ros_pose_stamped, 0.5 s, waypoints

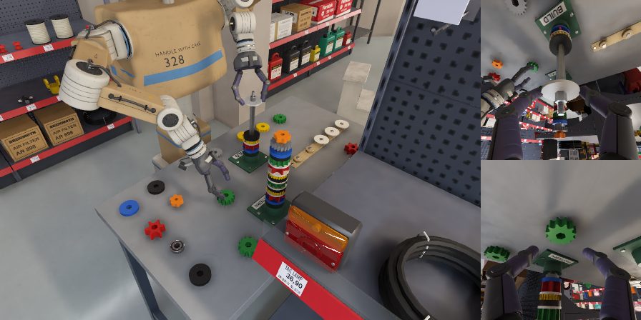R 470 -185 60, 41 28 -87, -58 82 0, 69, tips 0 -43 146, 0 42 147. L 393 22 259, 44 -24 -87, 46 89 -1, 55, tips 0 36 146, 0 -36 146. Base. Camera 987 -646 754, -53 55 -65, 71 70 1
right_pose: {position: {x: 0.4701, y: -0.1848, z: 0.0595}, orientation: {x: -0.293, y: 0.921, z: 0.076, w: 0.247}}
right_gripper: {position: 0.0689}
right_thumb: {thumb_x: 0.0000, thumb_y: -0.0431, thumb_z: 0.1461}
right_index: {index_x: 0.0000, index_y: 0.0424, index_z: 0.1466}
left_pose: {position: {x: 0.3931, y: 0.0222, z: 0.2590}, orientation: {x: 0.227, y: 0.939, z: -0.066, w: 0.249}}
left_gripper: {position: 0.0546}
left_thumb: {thumb_x: 0.0000, thumb_y: 0.0356, thumb_z: 0.1457}
left_index: {index_x: 0.0000, index_y: -0.0356, index_z: 0.1464}
base: {forward: 0.0000, left: 0.0000, turn_left: 0.000}

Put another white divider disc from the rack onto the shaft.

right_gripper: {position: 0.0692}
right_thumb: {thumb_x: 0.0000, thumb_y: -0.0428, thumb_z: 0.1462}
right_index: {index_x: 0.0000, index_y: 0.0427, index_z: 0.1466}
left_pose: {position: {x: 0.3925, y: 0.0218, z: 0.1889}, orientation: {x: 0.227, y: 0.939, z: -0.066, w: 0.249}}
left_gripper: {position: 0.0397}
left_thumb: {thumb_x: 0.0000, thumb_y: 0.0261, thumb_z: 0.1439}
left_index: {index_x: 0.0000, index_y: -0.0221, index_z: 0.1436}
